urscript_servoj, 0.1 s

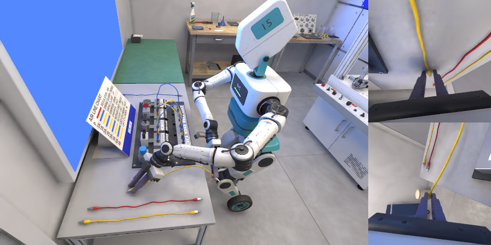R joints 73 -12 -99 82 -127 23 109, 329 366 31, 4 87 -49, 8 -49 -87, 12. L joints 83 44 -95 71 -133 54 -112, 723 392 17, 66 26 -71, -38 93 0, 23. Torso joints 270. Base. Camera 587 862 816, -13 -75 -65, -99 12 6
servoj([1.2694, -0.2146, -1.7335, 1.4321, -2.2229, 0.4079, 1.8939]) # right
rq_move(232) # right
servoj([1.4412, 0.7692, -1.6643, 1.2417, -2.3288, 0.9349, -1.9595]) # left
rq_move(208) # left
set_torso([0.270])
set_base([0.000, 0.000, 0.0000])

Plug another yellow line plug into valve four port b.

rq_move(255) # right
servoj([1.4397, 0.7726, -1.6654, 1.2451, -2.3316, 0.9324, -1.9568]) # left
rq_move(222) # left
set_base([0.000, 0.000, -0.0002])
